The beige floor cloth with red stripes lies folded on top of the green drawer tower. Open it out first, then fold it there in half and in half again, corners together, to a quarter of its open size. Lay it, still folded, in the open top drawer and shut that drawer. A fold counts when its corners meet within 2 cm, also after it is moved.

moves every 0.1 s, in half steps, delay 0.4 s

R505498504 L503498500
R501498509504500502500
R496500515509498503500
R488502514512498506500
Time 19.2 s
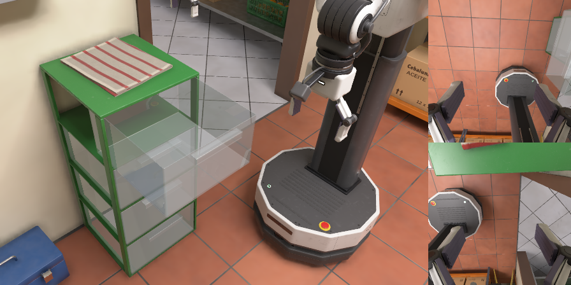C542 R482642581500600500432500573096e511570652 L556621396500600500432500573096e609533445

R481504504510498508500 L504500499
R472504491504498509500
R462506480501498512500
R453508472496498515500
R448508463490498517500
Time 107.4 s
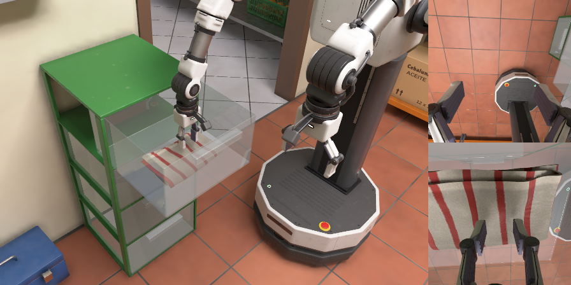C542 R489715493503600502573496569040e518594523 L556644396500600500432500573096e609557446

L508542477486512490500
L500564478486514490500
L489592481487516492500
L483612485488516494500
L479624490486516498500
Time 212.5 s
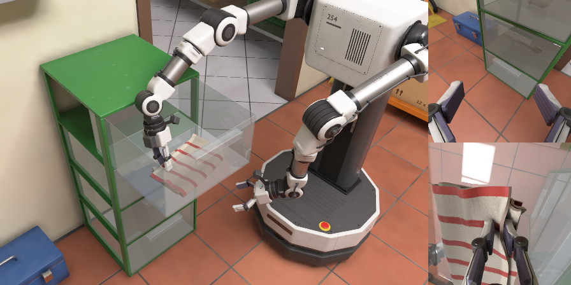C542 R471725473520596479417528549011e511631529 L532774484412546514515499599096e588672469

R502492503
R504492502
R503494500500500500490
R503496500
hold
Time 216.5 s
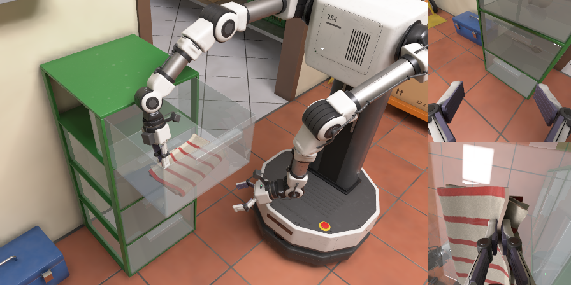C542 R471722472519596479419527552005e511628529 L532774484412546514515499599096e587672469

R506502498500496500500
hold
hold
hold
R504502502
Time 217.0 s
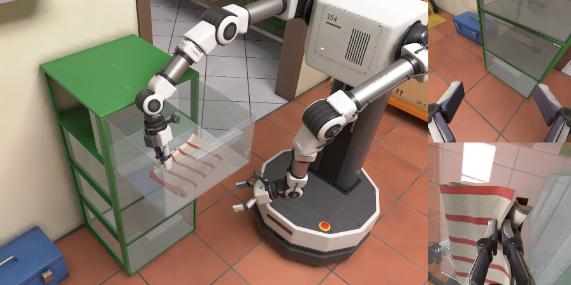C542 R472723471520596479416528547005e512630528 L532774484412546514515499599096e587672469

R504508502
R503512500
R503512500
R504510502
R504510502500500500510
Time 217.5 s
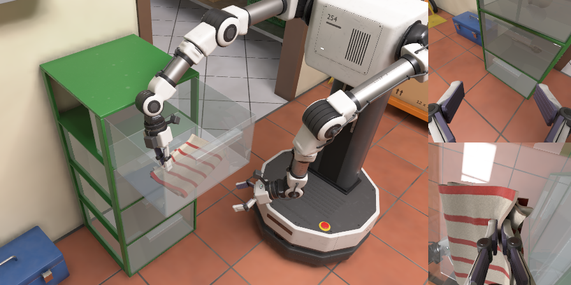C542 R473724470520596479416528546005e512631528 L532774484412546514515499599096e587672469

R506506501499500498503
R507504500498500497503
R507502500498500497500
R508500501499500496512
hold
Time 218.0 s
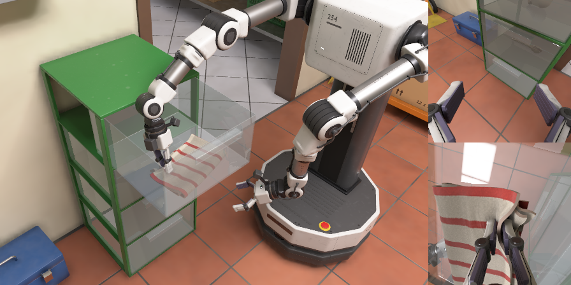C542 R472726470520596479416528546013e512634528 L532774484412545514515500599096e588672469

R507500500499500498506
R509500499500500500500
R510500500502500503507
R510500500505500507500
R509500499503500508505
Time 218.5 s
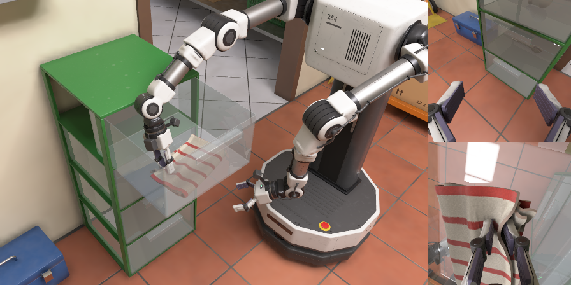C542 R473725470523595478416531546021e512635528 L532774484412546514515499599096e588672469

R510502498503500508500
R512502496505500507506
R514502495505500507500
R512502499505500507505
R510502500
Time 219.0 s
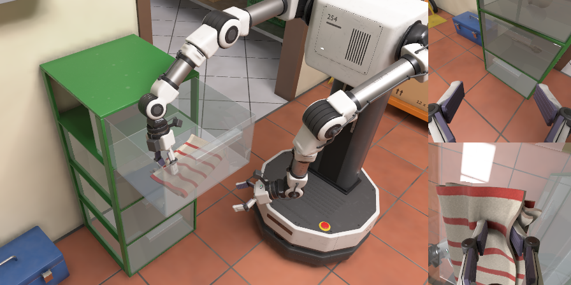C542 R474725469518596480415525546036e513631526 L532774484412546514515499599096e588672469

hold
hold
hold
R507502500501500502500
R510502498502500503505
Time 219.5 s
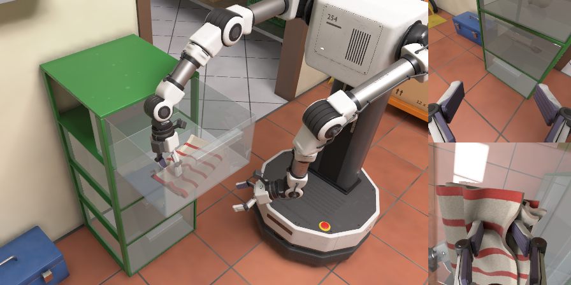C542 R476726468514597483414521547049e515629525 L532774484412546514515499599096e588672469

R512502496503500505500
R512504496502500503511
R510504498502500503500
R510504498502500503506
R510504498
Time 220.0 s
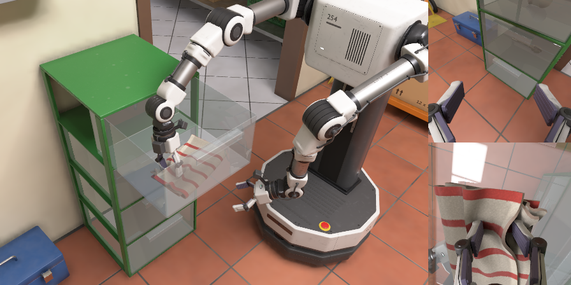C542 R477726468512598484414519547053e516628524 L532774484412546514515499599096e588672469

R510504498501500502505
R510504498501500502500
R510504498501500502505
R510506498501500502500
R510506498501500502506
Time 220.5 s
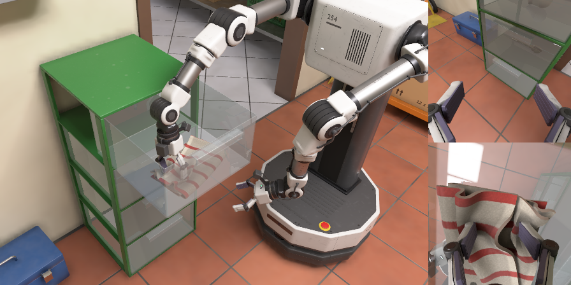C542 R479727467509599486413515547073e518627522 L532774484412546514515499599096e588672469

hold
hold
R504500502500500500497
hold
hold
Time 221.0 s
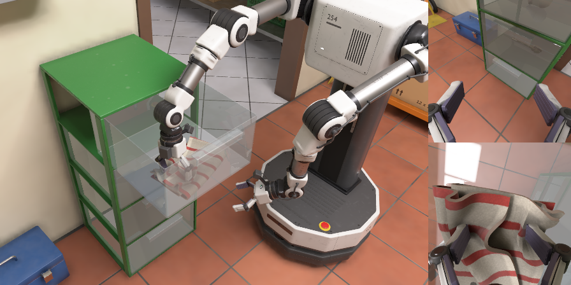C542 R480728466508599487413513547086e519627521 L532774484412546514515499599096e588672469

hold
hold
hold
R506498501
R509498499
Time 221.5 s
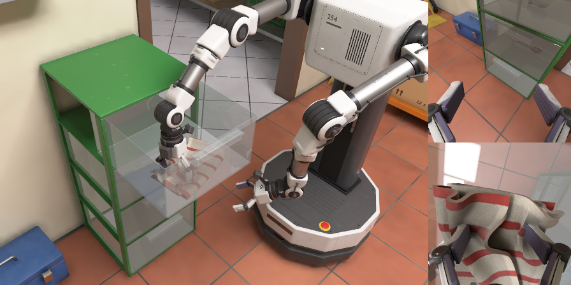C542 R480728466507599487413513547084e520627521 L532774484412546514515499599096e588672469

R510496498501500502500
R510494498
R509490499502500506500
R504488499503500508500
R503484500504500509500
R503482500505500511500
R503482500505500511500
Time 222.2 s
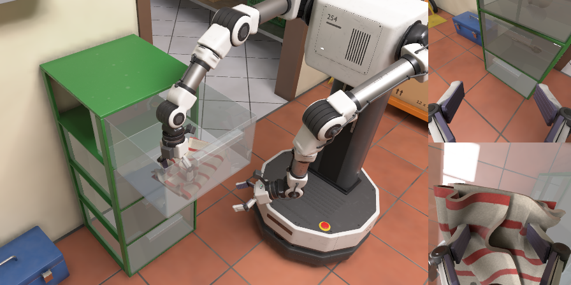C542 R482727465506599488413511548084e521625520 L532774484412546514515499599096e588672469

R503486500506500508500
hold
R503496500
hold
hold
